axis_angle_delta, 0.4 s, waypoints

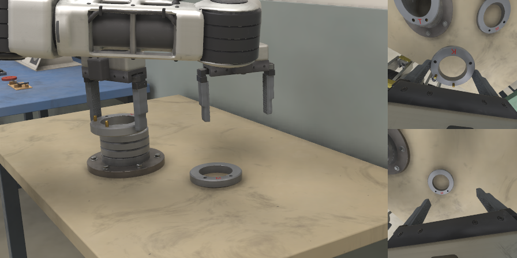R 471 -209 132, 0 0 -100, 93 -37 0, 110. L 267 -125 142, 0 0 -100, 25 -97 0, 99. Base. Camera -257 -1039 420, 58 77 -28, 79 -61 -4

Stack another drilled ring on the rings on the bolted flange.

right position: 0.0 0.0 0.0
left position: 7.1 10.8 -0.2; rotation: 0.01 -0.01 -1.00 9.8; gripper: 8.9
